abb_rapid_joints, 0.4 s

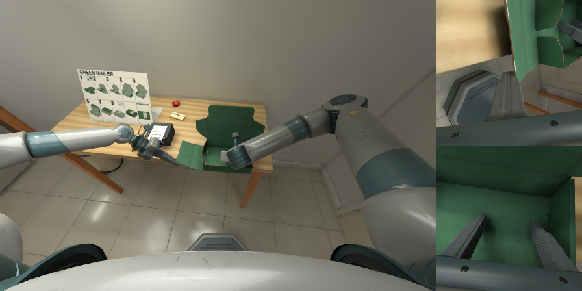R joints 80 22 -117 123 34 -85 119, 543 -81 839, 54 -5 -84, -8 -100 0, 79. L joints 73 60 -103 107 116 -42 21, 500 206 857, -5 -66 -75, -6 -74 67, 0. Torso joints 755. Base. Head 0 52. Camera 127 2 1473, 62 0 -79, 0 -100 0
T_ROB_R: MoveAbsJ [80.1,22.4,-117.4,123.2,33.6,-84.8,119.4], vmax, fine, tool0;
T_ROB_R: g_MoveTo 79.4;
T_ROB_L: MoveAbsJ [73.5,60.2,-103.5,107.2,115.6,-41.7,20.5], vmax, fine, tool0;
T_ROB_L: g_MoveTo 0.0;
Set_torso [755.0];
Set_base [0.0,0.0,0.0];
Set_head [0.1,52.0];

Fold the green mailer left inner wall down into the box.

T_ROB_R: MoveAbsJ [79.6,22.4,-117.7,122.2,33.8,-83.6,118.9], vmax, fine, tool0;
T_ROB_R: g_MoveTo 79.6;
T_ROB_L: MoveAbsJ [79.1,58.8,-103.1,113.3,112.0,-42.4,31.8], vmax, fine, tool0;
Set_torso [754.2];
Set_base [0.1,0.0,0.0];
Set_head [0.0,52.0];
